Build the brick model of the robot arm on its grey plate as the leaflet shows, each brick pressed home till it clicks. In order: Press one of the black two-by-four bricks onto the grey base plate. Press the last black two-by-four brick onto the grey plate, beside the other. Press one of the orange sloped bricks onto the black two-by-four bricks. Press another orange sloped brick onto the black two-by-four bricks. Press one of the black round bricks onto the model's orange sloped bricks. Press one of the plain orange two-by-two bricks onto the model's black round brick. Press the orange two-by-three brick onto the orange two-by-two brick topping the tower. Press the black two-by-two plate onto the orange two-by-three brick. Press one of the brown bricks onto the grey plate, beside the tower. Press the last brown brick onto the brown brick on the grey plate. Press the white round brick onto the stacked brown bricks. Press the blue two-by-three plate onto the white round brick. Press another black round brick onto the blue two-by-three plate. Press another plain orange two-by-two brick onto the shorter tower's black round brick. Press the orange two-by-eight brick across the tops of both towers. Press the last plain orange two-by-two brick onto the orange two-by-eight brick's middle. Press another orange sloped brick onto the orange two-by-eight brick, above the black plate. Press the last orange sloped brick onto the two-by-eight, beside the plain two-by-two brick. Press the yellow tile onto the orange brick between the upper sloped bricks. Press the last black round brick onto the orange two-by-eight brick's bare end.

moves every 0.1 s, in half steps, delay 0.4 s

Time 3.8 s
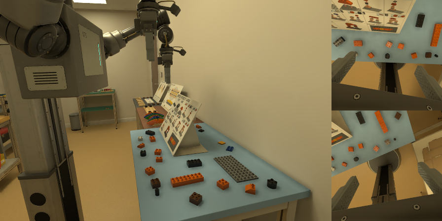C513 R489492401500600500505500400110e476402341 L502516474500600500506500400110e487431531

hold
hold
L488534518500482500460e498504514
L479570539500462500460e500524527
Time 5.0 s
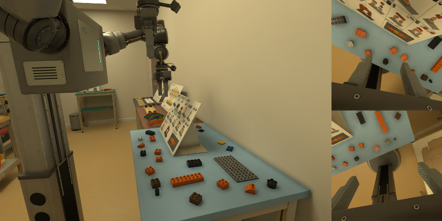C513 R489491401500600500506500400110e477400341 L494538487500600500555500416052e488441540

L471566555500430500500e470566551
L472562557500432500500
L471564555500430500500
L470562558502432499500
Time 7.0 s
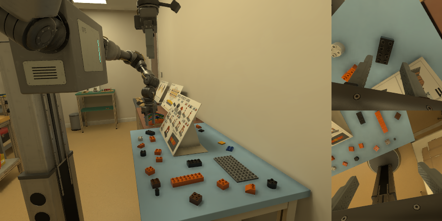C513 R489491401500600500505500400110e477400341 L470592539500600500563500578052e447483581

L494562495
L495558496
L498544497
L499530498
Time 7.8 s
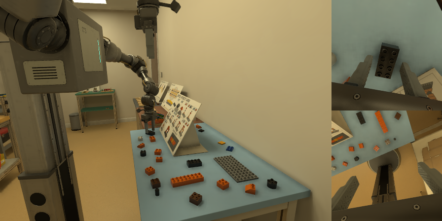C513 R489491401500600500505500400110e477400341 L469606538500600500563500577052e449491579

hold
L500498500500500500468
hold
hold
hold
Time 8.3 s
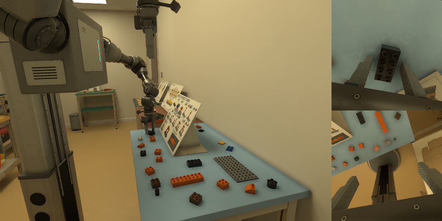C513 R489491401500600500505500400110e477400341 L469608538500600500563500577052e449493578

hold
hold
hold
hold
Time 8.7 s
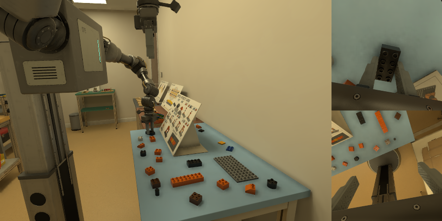C513 R489491401500600500505500400110e477400341 L469607538500600500563500577031e449493578

L499482498
L500462497
L505438489500502500500
L510424473500504500500
L524426444500508500500
L538436419501510502500e581480462
L554444410501512502500e603482441
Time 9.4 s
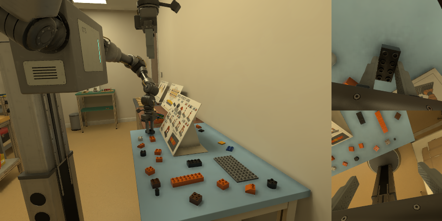C513 R489491401500600500505500400110e477400341 L469605538500600500563500577031e448491579

L566446414501512502500e602474437
L571444417500512500500
L572442422500510500500
L557450425500506500500
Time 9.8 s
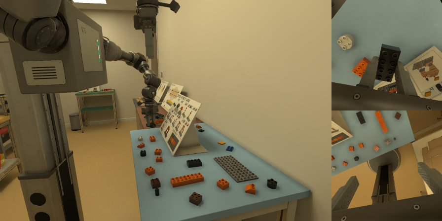C513 R488491401500600500505500400110e477400341 L473590528501600499567500574031e455486577

L541460429500504500500
L524472444
L514484461
L506494481
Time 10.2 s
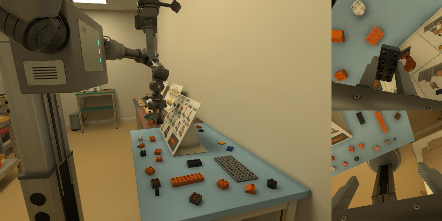C513 R489491401500600500505500400110e477400341 L487578512500600500573500569031e474480564

L501498494
hold
hold
hold
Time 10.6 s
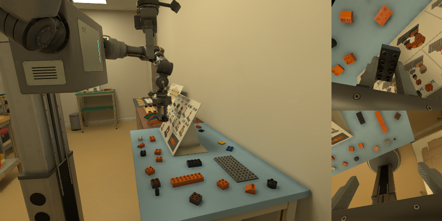C513 R489491401500600500506500400110e477400341 L493572500500600500574500567031e484477554

B500500496
B500500485
B500500469
R499500496 L500498497 B500500453
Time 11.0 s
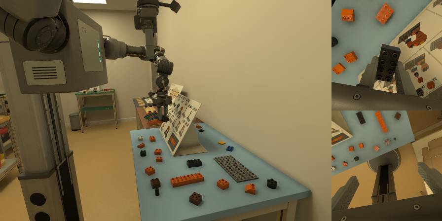C513 R489491401500600500506500400110e477400341 L493572500500600500574500567031e484477553

L501498494 B500500440
B500500431
B500500427
B500500428
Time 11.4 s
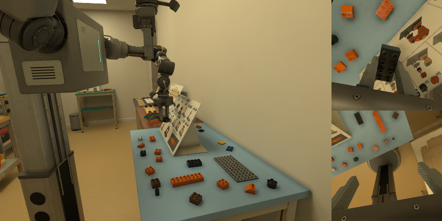C513 R488491398500600500501500400110e473400338 L496572496500600500577500564031e489477550

B500500432
L500500503 B500500440
B500500452
B500500468
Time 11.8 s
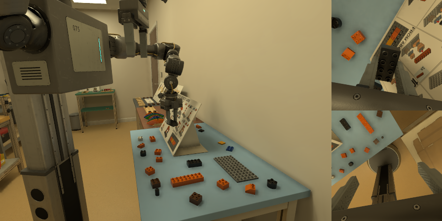C513 R480491380500600500483500402110e455400325 L507572475500600500587500549031e511477530

L500500503 B500500483
R501500504 L499500506
hold
hold
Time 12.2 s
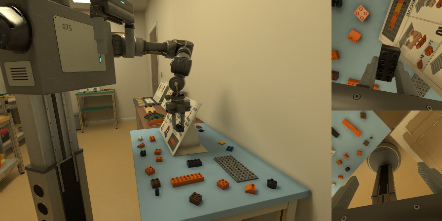C513 R470491366500600500466500406110e436400316 L513572455500600500594500533031e526477508

L500500500
hold
hold
hold
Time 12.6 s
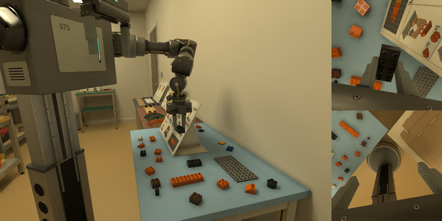C513 R468491364500600500463500407110e432400315 L514572452500600500595500530031e529477505

hold
L520498486
L541498468500502500500
L567498445500504500500
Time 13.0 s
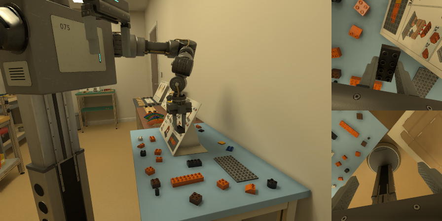C513 R468491364500600500463500407110e432400315 L514572452500600500595500530031e529477505

L581500435500506500500
L592502432500506500500
L597506436499506498500
L601514448499506498500
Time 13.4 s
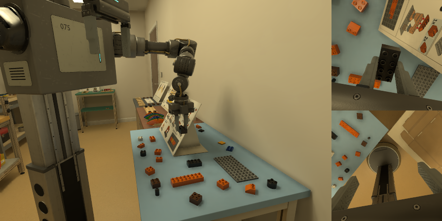C513 R468491365500600500463500407110e432400315 L518572450500600500596500530031e529476503

L602524467499506498500e503508439
L601542490
L597558512
L590570527
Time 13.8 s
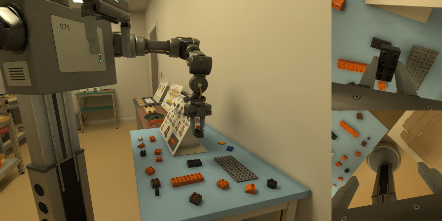C513 R468491364500600500463500407110e432400315 L536572436499600500597501526031e531476491

L585572530
L570564526
L555552522
L536536513
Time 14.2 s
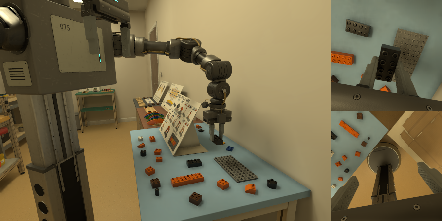C513 R468491364500600500463500407110e432400315 L553578433499600500597501523031e531480480

L521522509
L511510505
hold
hold
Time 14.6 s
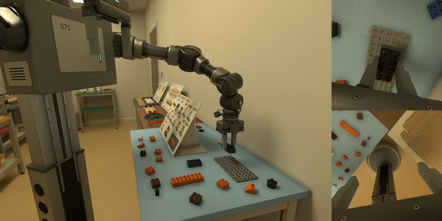C513 R468491365500600500463500407110e432400315 L569591438499600499597501523031e529490471

hold
hold
L498514501
L497530500
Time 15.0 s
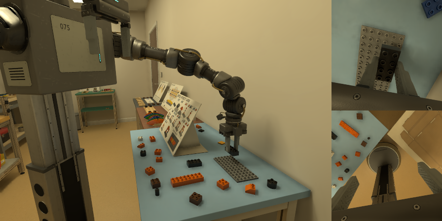C513 R468491364500600500463500407110e432400315 L573595439500600499597500523031e527494467

L496538501
L499534498
L500526500
L500518500
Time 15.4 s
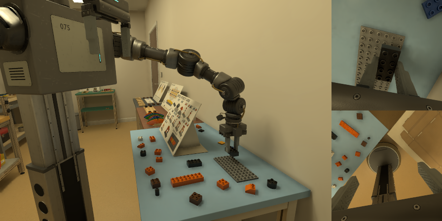C513 R468491365500600500463500407110e432400315 L573596439500600499597500523031e527494467

L500512500
L500510500
L500510500
L500514500
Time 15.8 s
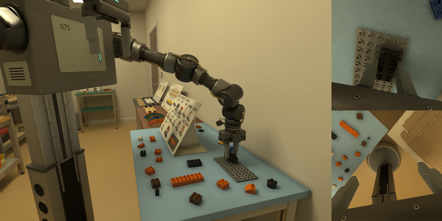C513 R468491365500600500463500407110e432400315 L573604439500600500597500523031e524501462

L500522500
L500528500
hold
hold
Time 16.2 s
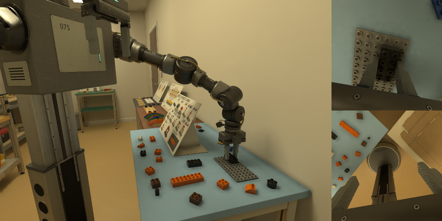C513 R468491365500600500463500407110e432400315 L573605439500600499597500523031e523503460

L498516501
L498508501
L498504501
L498500501500502500500
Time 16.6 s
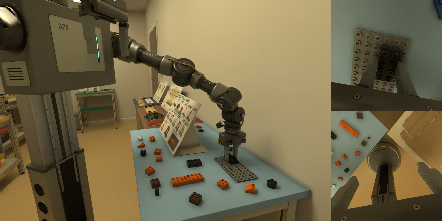C513 R467491365500600500463500407110e433400315 L573606439500600499597500523031e521506457

hold
hold
L500500500
hold
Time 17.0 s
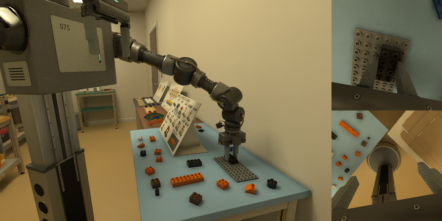C513 R468491365500600500463500407110e432400315 L573606439500600500597500523031e522504460

hold
hold
L500500500500500500513
hold
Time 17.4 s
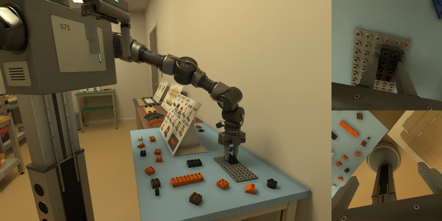C513 R468491364500600500463500407110e432400315 L573606439500600500597500522031e523503460

hold
hold
L500492500
L500478500
L498458501
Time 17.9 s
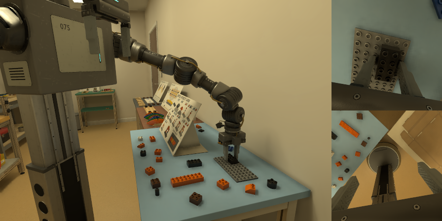C513 R468491365500600500463500407110e432400315 L573606439500600500597500522044e523503460

L496440501
L477434499500500500540
L444436493501502502500
L410458490501504502500e515466580
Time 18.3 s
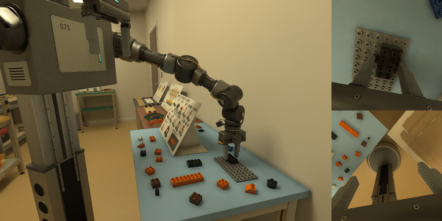C513 R468491364500600500463500407110e432400315 L573603439500600500597500522044e524502462

L393488490e504500568
L384510492500504503500e496520560
L381516491500504503500e495522538
L391512492501504502500e496514525
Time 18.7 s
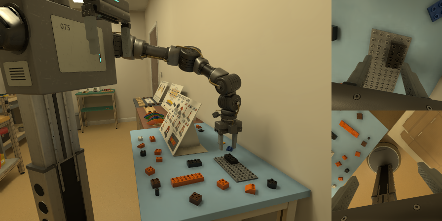C513 R468491365500600500463500407110e432400315 L568592439501600500598499522055e529490474

L410506490500504500500
L434500490
L455498492
L472498495
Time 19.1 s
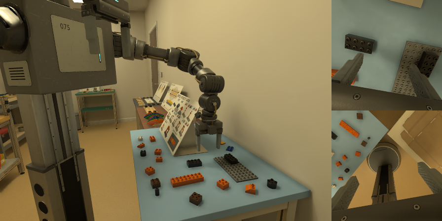C513 R468491365500600500463500407110e432400315 L543592436500600500598500519084e529491486

L484500499
hold
L497502500
hold
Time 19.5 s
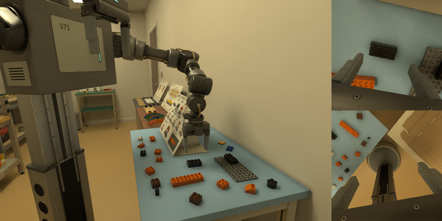C513 R468491364500600500463500407110e432400315 L531592435501600500598499517084e529492488

hold
hold
L500522500
L500546500
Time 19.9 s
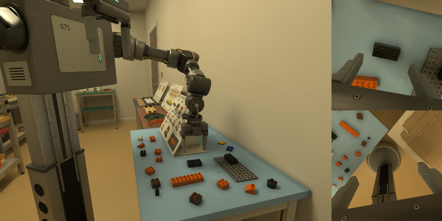C513 R468491365500600500463500407110e432400315 L529592435500600500598500517084e529493488

L498562501501500502500
L500558500
L499548498
L500532500
L500516500
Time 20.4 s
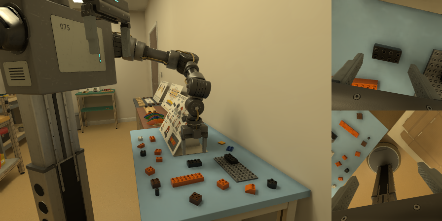C513 R468491365500600500463500407110e432400315 L529595435500600500598500517084e528496487

L498510501
hold
hold
hold
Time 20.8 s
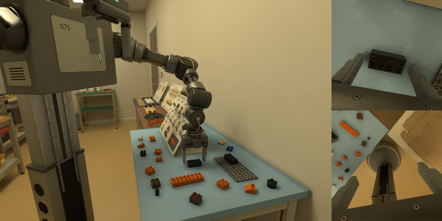C513 R468491364500600500463500407110e432400315 L529606435500600501598500517084e526502484

L502498499500500500468
hold
hold
hold
hold
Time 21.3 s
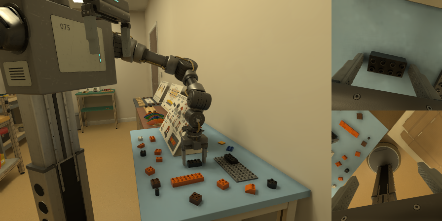C513 R468491365500600500463500407110e432400315 L529608435500600500598500517084e526503484

hold
hold
hold
L500482500
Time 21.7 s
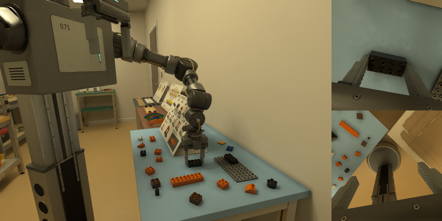C513 R468491365500600500463500407110e432400315 L529607435500600500598500517063e526503484

L500460500500498500500
L502430499500484500500
L506412501500466500500
L519408499500450500500
L534416496500438500500
L548436495501432502500
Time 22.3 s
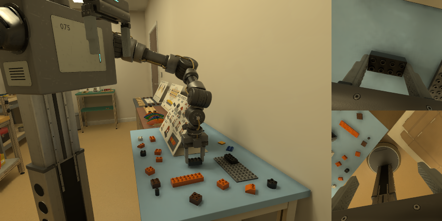C513 R468491365500600500463500407110e432400315 L529604434500600500598500518063e526500485

L561452496501430502500
L569472500500430500500e506476488
L572484505502430499500e506474484
L573496510502430499500e503486480
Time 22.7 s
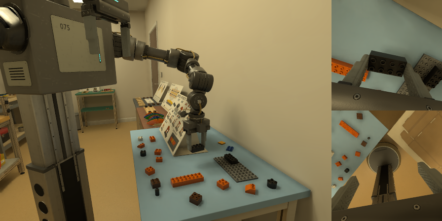C513 R468491365500600500463500407110e432400315 L532588434500600500591500542063e529491489

L573504510499432498500e502500479
L573520512499430498500
L566536514500432500500
L551556510502436499500
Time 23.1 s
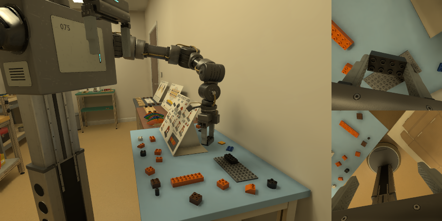C513 R468491364500600500463500407110e432400315 L544580434500600500560500580063e530486487

L533568506500444497500
L517560503500460497500
L506542501500476497500
L502522499500490500500
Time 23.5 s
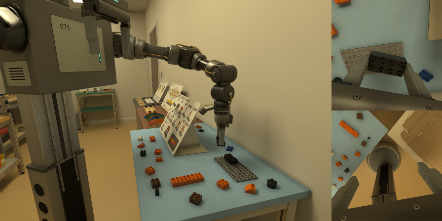C513 R468491365500600500463500407110e432400315 L560583437499600500510500600063e530489482

L498510501500496500500
hold
hold
hold
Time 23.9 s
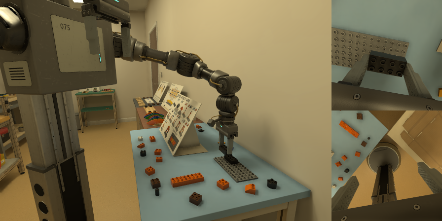C513 R468491364500600500463500407110e432400315 L565594437500600500480500598063e527497476

L497512500
L494528499
L494538499
L497536500
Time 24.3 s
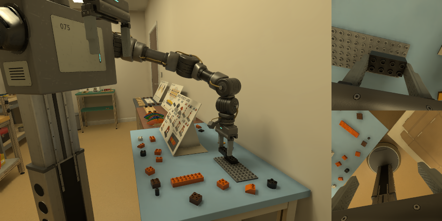C513 R468491365500600500463500407110e432400315 L565596438500600500478500598063e527498476

L502524499
L503516500
L503508500
L503506500
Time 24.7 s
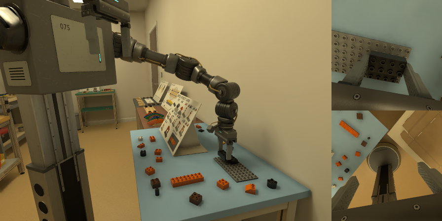C513 R468491365500600500463500407110e432400315 L564601438500600500478500598063e526501474

L503504500
L500506500
L500510500
L500512500
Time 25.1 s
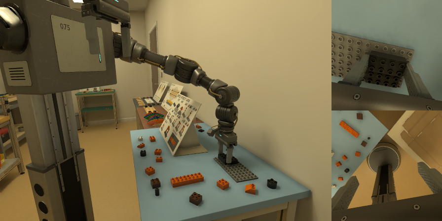C513 R468491365500600500463500407110e432400315 L565604437500600500478500598063e525503471

L500520500
L500526500
L500528500
L500522500
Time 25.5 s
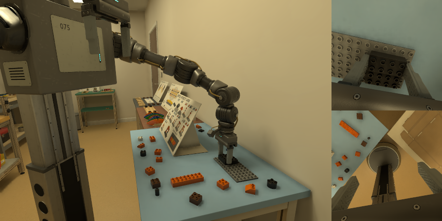C513 R468491365500600500463500407110e432400315 L565605437500600500478500598063e524504470

L500514500
L500508500
L500504500
L500500500
